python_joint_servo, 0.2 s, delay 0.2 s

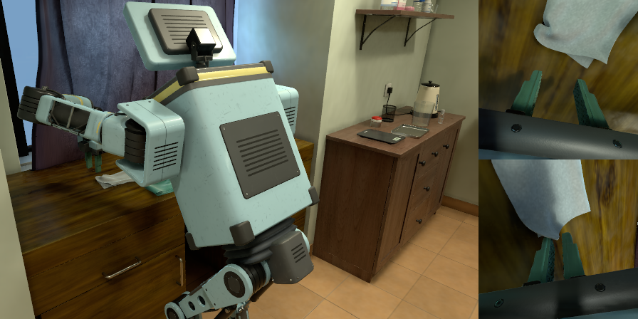R joints 121 27 -118 117 33 -74 19, 534 -99 801, 67 0 -74, 74 1 67, 12. L joints 132 28 -116 88 97 -68 -22, 579 156 842, 9 0 -100, -98 -18 -9, 42. Torso joints 367. Base. Camera -728 745 1399, 64 -69 -36, -72 -69 4
right.servo_j([2.114, 0.463, -2.061, 2.047, 0.580, -1.290, 0.334])
right.gripper.move(0.012)
left.servo_j([2.301, 0.480, -2.026, 1.540, 1.699, -1.178, -0.379])
left.gripper.move(0.042)
torso.move(0.367)
base.move(0.000, 0.000, 0.000)

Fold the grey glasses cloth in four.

right.servo_j([2.153, 0.486, -2.029, 2.118, 0.646, -1.333, 0.347])
left.servo_j([2.303, 0.481, -2.025, 1.541, 1.700, -1.180, -0.379])
